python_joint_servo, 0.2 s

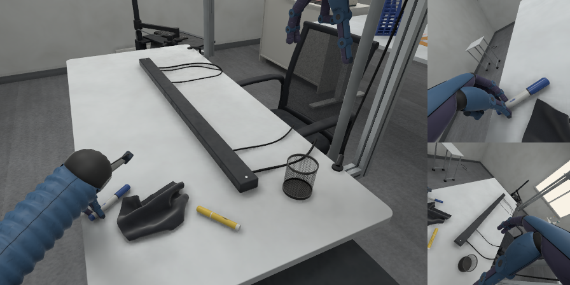R joints 108 44 -61 103 -109 102 -129, 744 -224 424, 0 0 -100, 100 0 0, 116, tips 15 -27 139, 24 111 142, 6 111 142, -8 31 71. L joints 84 37 -75 86 43 -82 88, 932 227 16, 8 -15 -98, -80 -60 3, 14, tips 15 -28 145, 24 -56 142, 6 -57 141, -9 -34 59. Torso joints 222. Camera 339 182 589, 74 -36 -57, -44 -90 0
right.servo_j([1.877, 0.767, -1.060, 1.791, -1.896, 1.779, -2.245])
right.gripper.move(0.116)
right.move_thumb(0.015, -0.027, 0.139)
right.move_index(0.024, 0.111, 0.142)
right.move_middle(0.006, 0.111, 0.142)
right.move_ring(-0.008, 0.031, 0.071)
left.servo_j([1.466, 0.651, -1.303, 1.502, 0.743, -1.436, 1.538])
left.gripper.move(0.014)
left.move_thumb(0.015, -0.028, 0.145)
left.move_index(0.024, -0.056, 0.142)
left.move_middle(0.006, -0.057, 0.141)
left.move_ring(-0.009, -0.034, 0.059)
torso.move(0.222)

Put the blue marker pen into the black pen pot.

left.servo_j([1.466, 0.651, -1.304, 1.501, 0.744, -1.436, 1.537])
left.gripper.move(0.000)
left.move_thumb(0.016, -0.038, 0.144)
left.move_index(0.023, -0.049, 0.140)
left.move_middle(0.007, -0.052, 0.140)
left.move_ring(-0.009, -0.036, 0.058)
